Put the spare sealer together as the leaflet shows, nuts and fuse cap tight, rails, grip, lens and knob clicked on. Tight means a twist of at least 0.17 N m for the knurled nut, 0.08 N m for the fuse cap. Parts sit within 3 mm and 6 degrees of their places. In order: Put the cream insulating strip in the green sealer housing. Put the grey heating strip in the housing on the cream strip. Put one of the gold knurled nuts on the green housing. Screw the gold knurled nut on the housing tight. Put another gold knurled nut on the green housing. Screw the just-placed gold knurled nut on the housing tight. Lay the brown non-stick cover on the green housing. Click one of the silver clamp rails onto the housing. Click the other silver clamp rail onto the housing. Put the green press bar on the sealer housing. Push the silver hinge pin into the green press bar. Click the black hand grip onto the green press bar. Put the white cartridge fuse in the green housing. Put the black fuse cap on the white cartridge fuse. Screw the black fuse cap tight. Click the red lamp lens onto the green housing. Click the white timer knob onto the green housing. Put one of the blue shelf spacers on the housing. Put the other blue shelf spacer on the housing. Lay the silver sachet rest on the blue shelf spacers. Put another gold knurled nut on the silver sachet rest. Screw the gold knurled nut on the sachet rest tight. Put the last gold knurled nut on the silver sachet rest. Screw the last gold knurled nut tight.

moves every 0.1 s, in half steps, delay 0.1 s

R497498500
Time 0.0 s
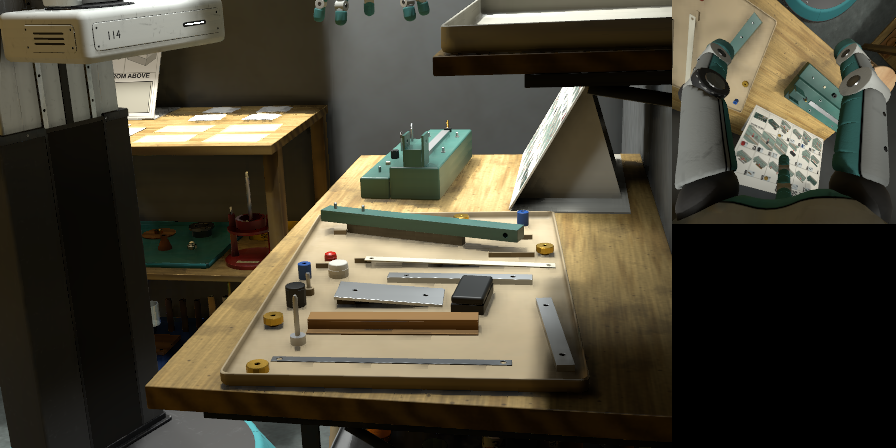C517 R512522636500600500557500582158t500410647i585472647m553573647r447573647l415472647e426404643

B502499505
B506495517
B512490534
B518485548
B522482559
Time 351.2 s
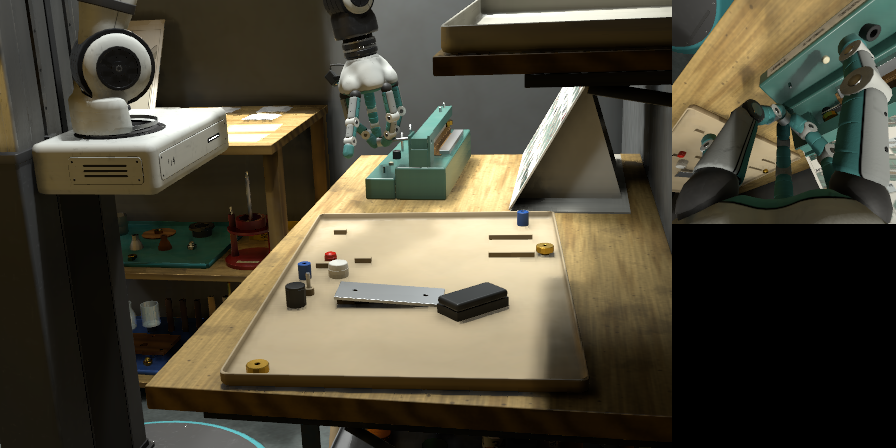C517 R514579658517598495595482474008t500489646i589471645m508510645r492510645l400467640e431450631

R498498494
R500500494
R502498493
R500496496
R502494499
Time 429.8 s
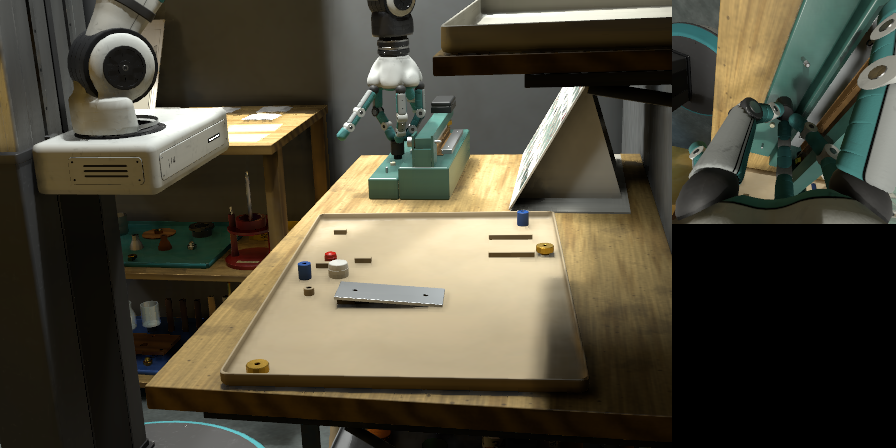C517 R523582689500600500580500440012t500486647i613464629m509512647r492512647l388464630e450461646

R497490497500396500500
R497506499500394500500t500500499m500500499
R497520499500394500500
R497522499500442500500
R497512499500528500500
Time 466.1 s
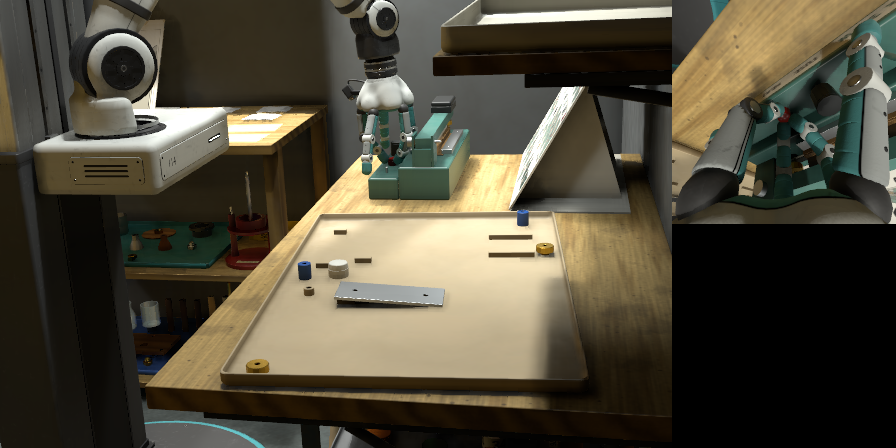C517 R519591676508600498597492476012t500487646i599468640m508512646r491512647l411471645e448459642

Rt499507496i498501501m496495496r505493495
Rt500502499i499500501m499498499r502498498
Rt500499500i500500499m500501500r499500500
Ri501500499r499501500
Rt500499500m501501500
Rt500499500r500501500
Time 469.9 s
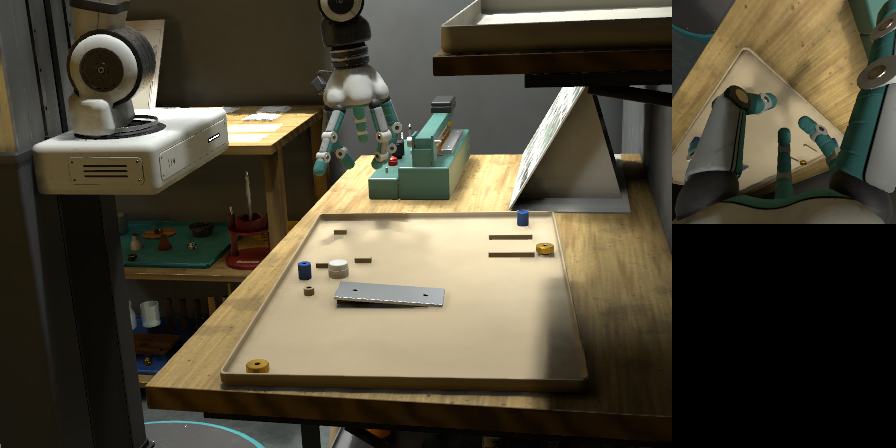C517 R504579609510599497594490466039t500472647i613463629m516522647r484522646l388464629e423448619

R472514373497506499500
R473516375497506499500
R473516375497506499500
R473516375497506499500
R474518377497506499500
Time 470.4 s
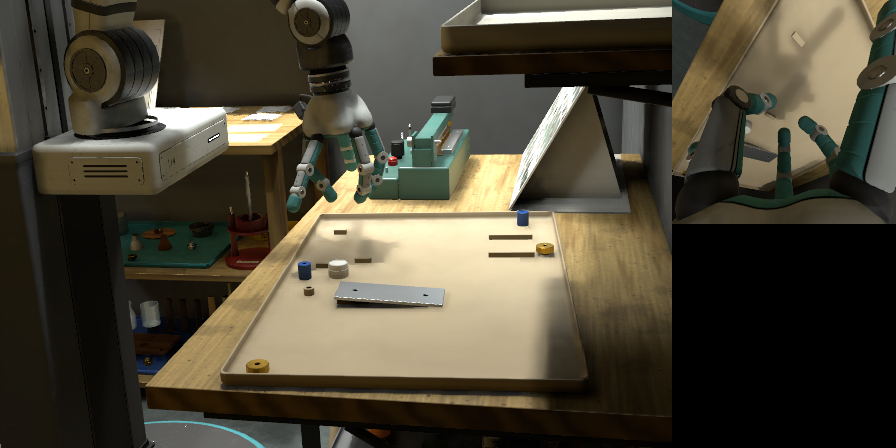C517 R497583576511599497592488461039t500472647i613463629m516522647r484522646l388464629e426449611

R478522386496506501500
R483530418496504501500
R490534452
R496522478
hold
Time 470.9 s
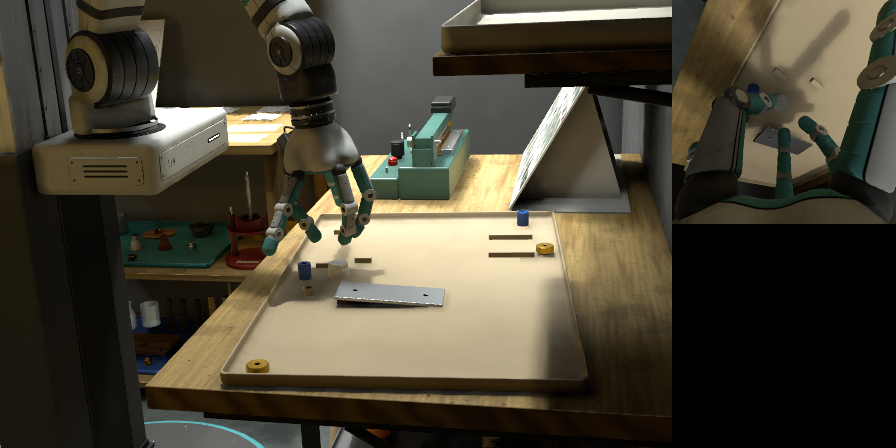C517 R492590554511599496590488459039t500472647i613463629m516522647r484522646l388464629e432452601

hold
hold
R498500501
hold
R498500501
R498500501
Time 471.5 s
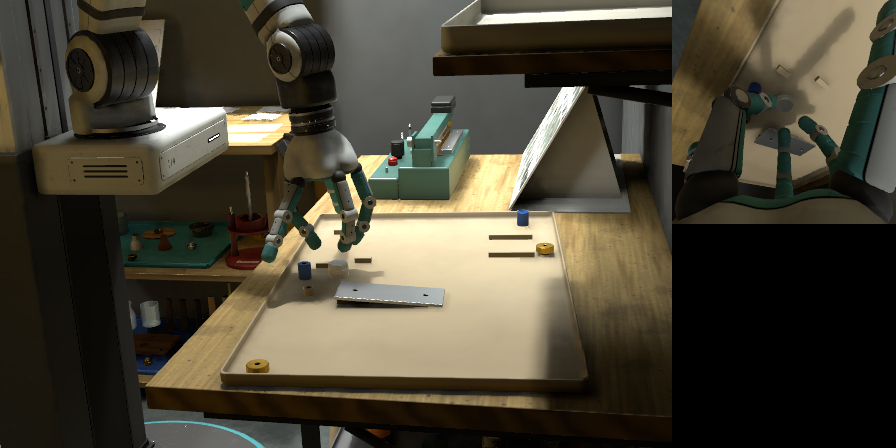C517 R492591554511599495590488459039t500472647i613463629m516522647r484522646l388464629e433453600

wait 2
R501514502
R503526501
R504528499
R502524499
R502520499
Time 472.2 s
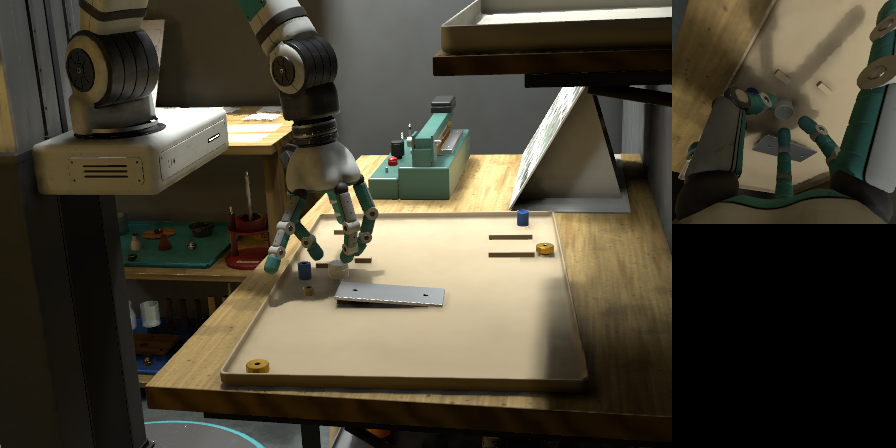C517 R493596554511599495590488459039t500472647i613463629m516522647r484522646l388464629e437455597

R500516500
R500510500
hold
hold
hold
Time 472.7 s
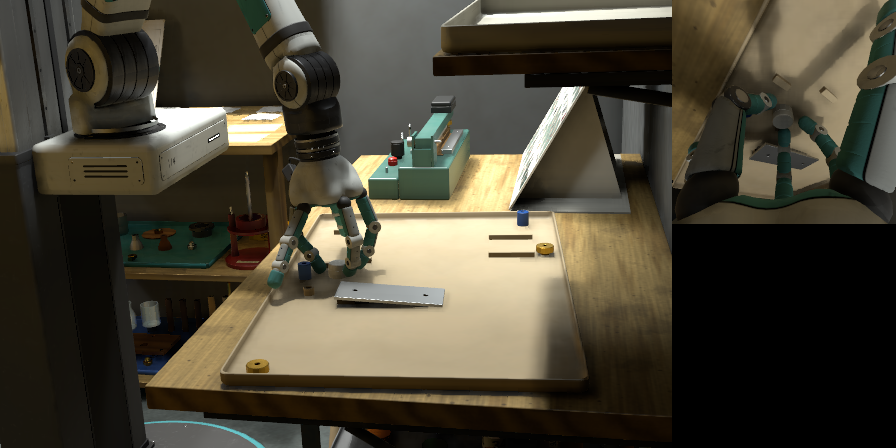C517 R493600554511599495590488459039t500472647i613463629m516522647r484522646l388464629e439456596

hold
hold
R497496499
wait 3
Rt500503500m498497500r502497500
Rt500505500m497496500r503496500
Rt500505500m497496500
Rt500505500m497495500r503496500
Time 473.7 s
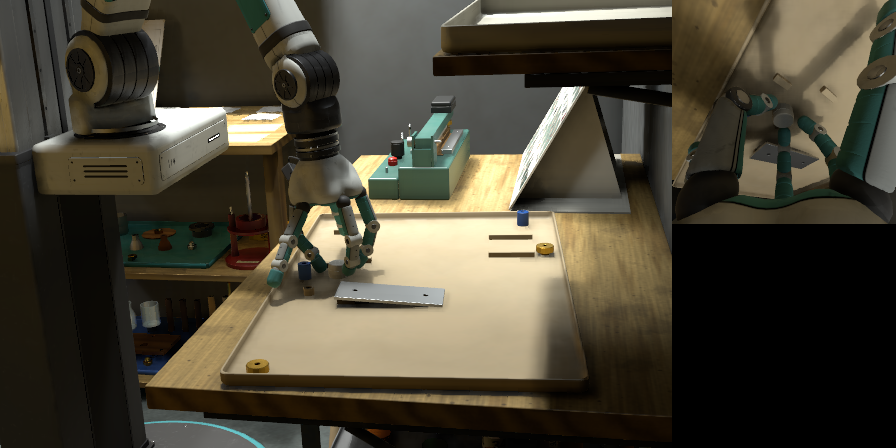C517 R493599553511599495590488459033t500476647i613463629m514520647r486520647l388464629e438456596

Rt500505500m497495500r503496500
Rt500505500m497495500r503496500
Rt500501500m496495500r500499500
Rt500505498m497497498r502496498
Rt500513492i496502504m493490493r507490493l504501504
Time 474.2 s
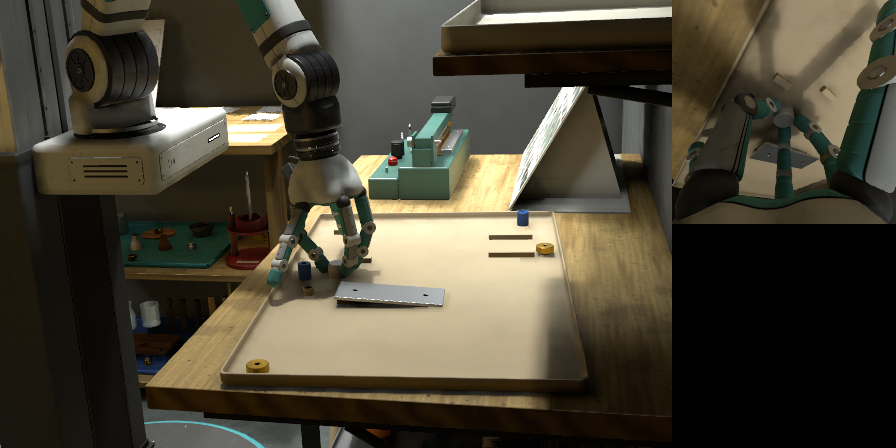C517 R493599553511599495590488459024t500480647i613463629m512515648r488517647l388464629e438456596

Rt500518489i494502505m491488490r510487491l506502505
Rt500517490i494502505m492488492l506502505
Ri494502505m491489492r509487492l506502505
Ri494502505l506502505
Ri494502505l506502505
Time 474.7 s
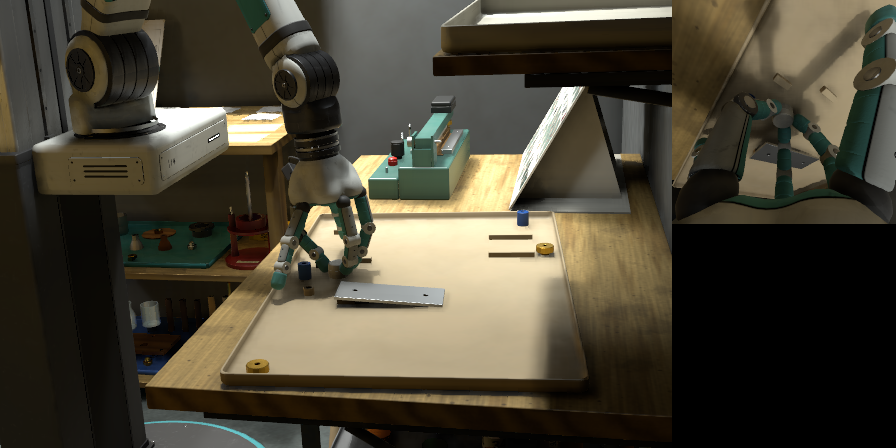C517 R493599553511599495590488459021t500482646i606466635m511514646r489516646l394466635e438456596

Ri494502504l506502504
R498492501i494502504l506502504
R496478501i494502504
R494466502i493502504l505502503
R494456502
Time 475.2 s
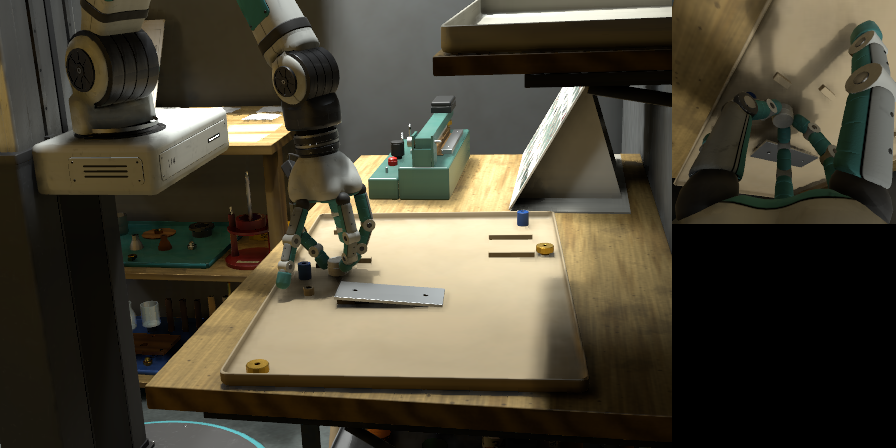C517 R493596554511599495590488459021t500482646i597468641m510514646r488516646l402468641e436454598

R494464502
R496482501i497501502l503501501
hold
Ri497501501l503501501
Ri499500500l504501502
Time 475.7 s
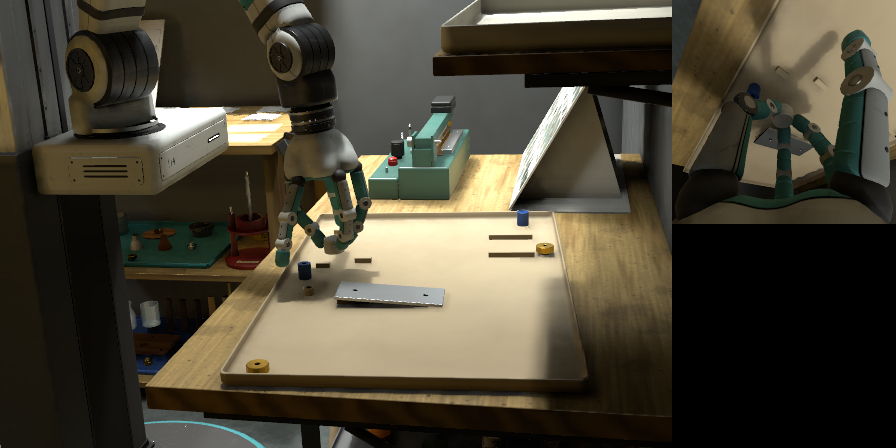C517 R492591554511599495590488459021t500482646i592470645m510514646r488516646l408470644e433453601

R501496515
R508492542i499501500m492489493
R514486576500496500500
R521480603500494500500
R523478622500494500500t500517491m491488492r510486491
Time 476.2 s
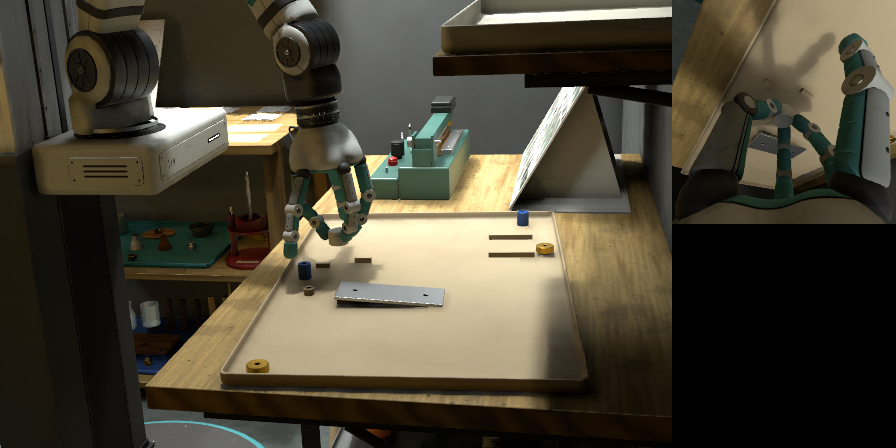C517 R495589566511599495591488460021t500482646i589471645m511514646r488516646l411471645e430450608

R524478628500494500500t500519489m490486491r511484490
R524478630503494501500t500521487m489485489r512483488
R526478627503494501500t500522486m488484488r513482487
R526478627502494499500r512482488
R524480628503492501500m488485489
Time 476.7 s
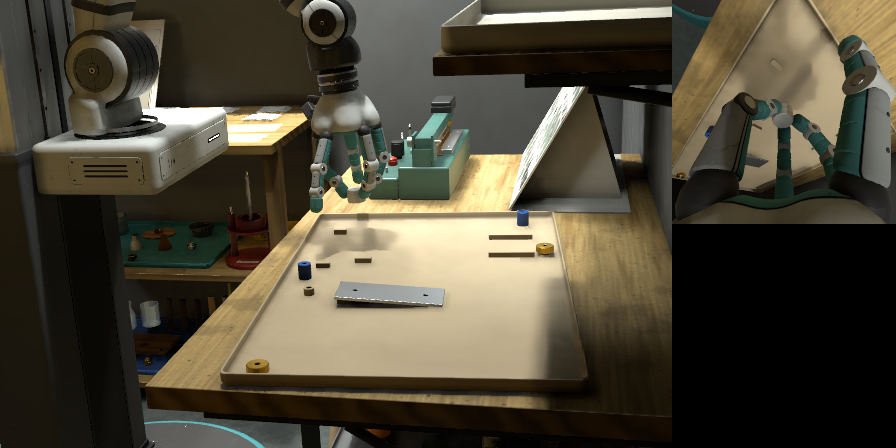C517 R502583601510599494593489465021t500482646i589471645m510514646r489516646l411471645e425448619

R526478629503492501500
R528478628503494501500
R526478627503494501500
R526478627502494499500
R526480627502494499500
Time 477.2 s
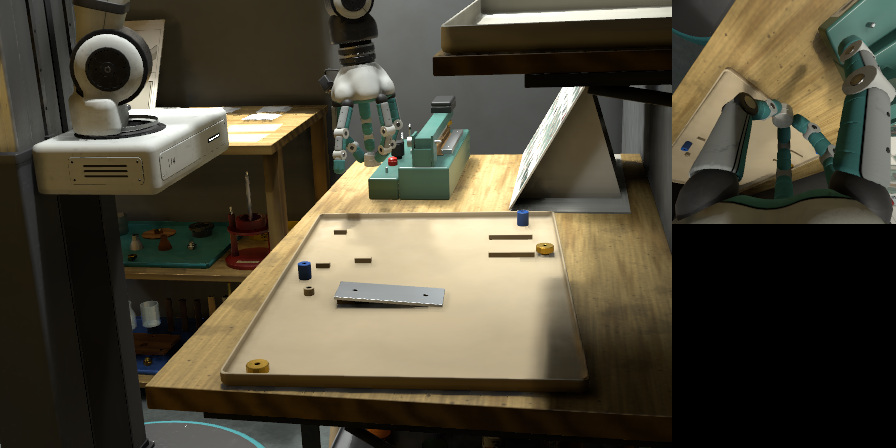C517 R510577636510599494595489471021t500482646i589471645m510514646r488516646l411471645e428449626

R527484625503492501500
R520508602
R512542564503498501500
R507556529
R504544509502498499500
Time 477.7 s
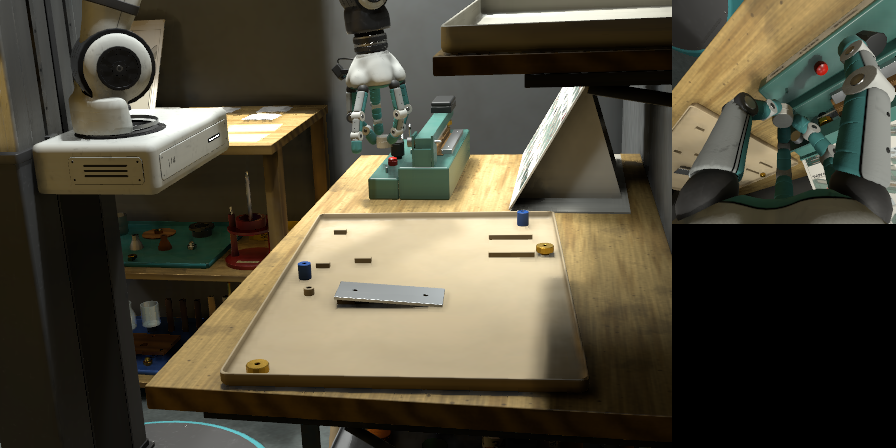C517 R516581662509599495596490475021t500482646i589471645m510514646r488516646l411471645e439453635

R500524500
hold
R497500499
hold
hold
